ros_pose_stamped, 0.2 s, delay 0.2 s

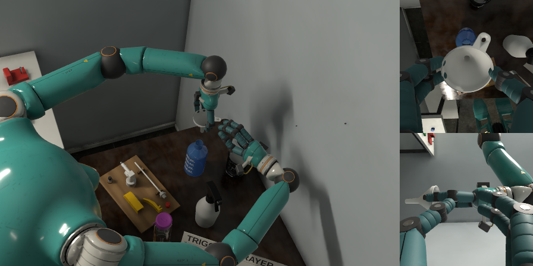R 562 -100 1076, -18 98 2, -3 -3 100, 31, tips 0 -25 146, 12 23 147, -12 23 147. L 583 8 1004, 0 0 -100, -38 -93 0, 59, tips 0 40 145, 12 -36 146, -12 -36 147. Base. Camera -138 -643 2300, 42 39 -82, 78 -62 11
right_pose: {position: {x: 0.5617, y: -0.0999, z: 1.0757}, orientation: {x: 0.078, y: -0.696, z: -0.712, w: 0.052}}
right_gripper: {position: 0.0311}
right_thumb: {thumb_x: 0.0000, thumb_y: -0.0248, thumb_z: 0.1457}
right_index: {index_x: 0.0115, index_y: 0.0234, index_z: 0.1467}
right_middle: {middle_x: -0.0115, middle_y: 0.0234, middle_z: 0.1470}
left_pose: {position: {x: 0.5826, y: 0.0080, z: 1.0044}, orientation: {x: -0.981, y: 0.193, z: 0.000, w: 0.000}}
left_gripper: {position: 0.0591}
left_thumb: {thumb_x: 0.0000, thumb_y: 0.0402, thumb_z: 0.1453}
left_index: {index_x: 0.0115, index_y: -0.0363, index_z: 0.1462}
left_middle: {middle_x: -0.0115, middle_y: -0.0357, middle_z: 0.1466}
base: {forward: 0.0000, left: 0.0000, turn_left: 0.000}

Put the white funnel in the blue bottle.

right_pose: {position: {x: 0.5618, y: -0.1004, z: 1.0758}, orientation: {x: 0.077, y: -0.696, z: -0.712, w: 0.052}}
right_gripper: {position: 0.0312}
right_thumb: {thumb_x: 0.0000, thumb_y: -0.0244, thumb_z: 0.1457}
right_index: {index_x: 0.0115, index_y: 0.0229, index_z: 0.1469}
right_middle: {middle_x: -0.0115, middle_y: 0.0230, middle_z: 0.1471}
left_pose: {position: {x: 0.5825, y: 0.0061, z: 1.0038}, orientation: {x: -0.980, y: 0.197, z: 0.000, w: 0.001}}
left_gripper: {position: 0.0439}
left_thumb: {thumb_x: 0.0000, thumb_y: 0.0263, thumb_z: 0.1433}
left_index: {index_x: 0.0115, index_y: -0.0251, index_z: 0.1444}
left_middle: {middle_x: -0.0115, middle_y: -0.0249, middle_z: 0.1452}
base: {forward: 0.0000, left: -0.0001, turn_left: 0.000}
